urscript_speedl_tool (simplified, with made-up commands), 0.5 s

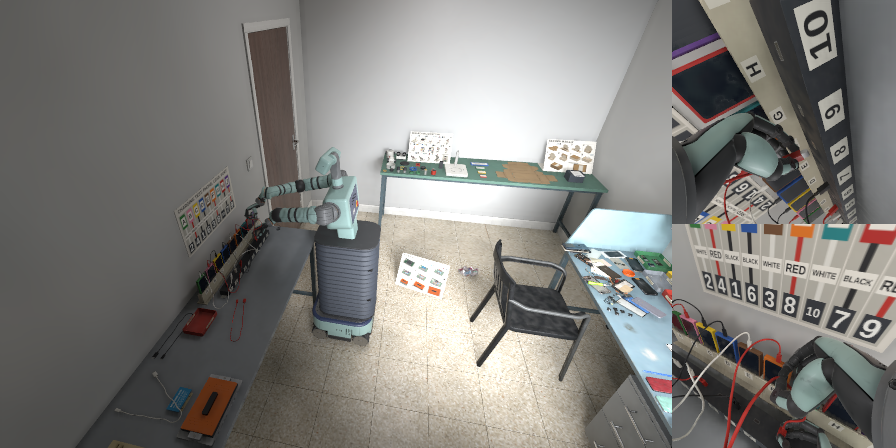R -554 1136 1761, -4 81 -59, -99 3 10, 0, tips 14 32 90, 16 43 91, 5 38 54. L -547 1294 1790, -24 40 -88, 95 -7 -29, 2, tips 12 -30 104, 23 -43 104, 6 -47 106. Base. Camera 2147, -1 55 83, 100 1 0

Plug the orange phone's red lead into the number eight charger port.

right: speedl(in_tool([-0.007, 0.000, 0.009, 0.00, 0.00, 0.00]), a=5)
right: rq_move(254)
right: set_thumb([0.000, 0.000, 0.000])
right: set_index([0.000, 0.000, 0.000])
right: set_middle([0.000, 0.000, 0.000])
left: speedl(in_tool([0.009, 0.000, 0.004, 0.00, 0.00, 0.00]), a=5)
left: rq_move(255)
left: set_thumb([0.000, 0.000, 0.000])
left: set_index([0.000, 0.002, 0.000])
left: set_middle([0.000, -0.003, 0.003])
set_base([0.000, 0.000, 0.000])
